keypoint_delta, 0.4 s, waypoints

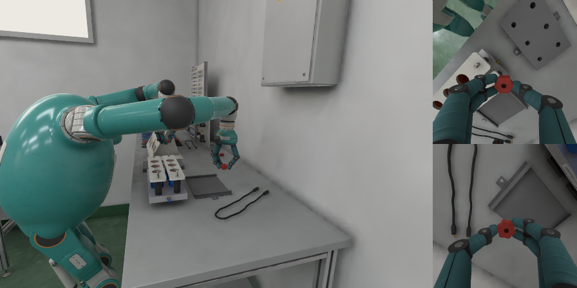R 41 282 871, -2 100 1, -89 -2 45, 21, tips 0 -19 145, 12 19 146, -12 19 146. L -223 218 1021, -2 100 -2, 46 3 89, 22, tips 0 20 145, 12 -20 146, -12 -18 146. Base. Camera 390, 1 22 98, 100 -2 0

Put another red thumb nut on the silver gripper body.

R425468442484500507511500493t500515493i500486495m500487496 L514513470494500486507501513t500485494i500513496m500510496 B500500500
